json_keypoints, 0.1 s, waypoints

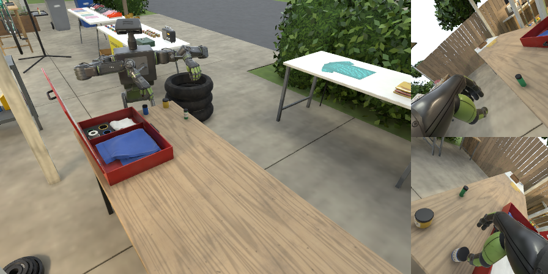R 458 -4 138, 1 -1 -100, 87 49 1, 66, tips 15 6 124, 24 87 125, 6 87 125, -10 40 66, -21 39 59. L 431 335 205, 34 6 -94, -93 -17 -34, 24, tips 15 -27 125, 21 -66 125, 4 -66 125, -12 -67 122, -28 -68 110. Base. Camera 2009 -193 890, -76 30 -58, 36 93 0
{"right": {"points": [456.8, -3.5, 258.3, 420.5, -25.1, 138.1, 495.5, 16.7, 138.6], "thumb": [15.3, 6.5, 124.5], "index": [23.9, 87.1, 125.4], "middle": [6.1, 87.5, 125.3], "ring": [-9.6, 40.2, 65.7], "little": [-21.2, 39.0, 59.2]}, "left": {"points": [390.8, 328.6, 317.6, 410.8, 331.6, 197.3, 451.6, 338.9, 212.3], "thumb": [15.0, -27.2, 124.6], "index": [20.9, -66.2, 125.4], "middle": [4.2, -66.4, 125.0], "ring": [-12.5, -66.6, 121.8], "little": [-27.8, -68.4, 109.5]}, "base": [0.0, 0.0, 0.000]}

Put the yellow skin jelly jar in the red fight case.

{"right": {"points": [430.9, 56.2, 248.5, 395.8, 33.2, 128.2, 468.2, 78.4, 128.7], "thumb": [15.4, 6.1, 124.5], "index": [23.9, 87.3, 125.4], "middle": [6.2, 87.7, 125.4], "ring": [-9.7, 39.5, 65.6], "little": [-21.0, 39.1, 59.5]}, "left": {"points": [390.8, 328.2, 317.6, 410.9, 331.2, 197.3, 451.7, 338.5, 212.4], "thumb": [15.0, -27.3, 124.6], "index": [20.9, -66.7, 124.9], "middle": [4.2, -66.5, 124.9], "ring": [-12.5, -66.8, 121.8], "little": [-27.7, -68.6, 109.5]}, "base": [0.3, -0.5, 0.001]}
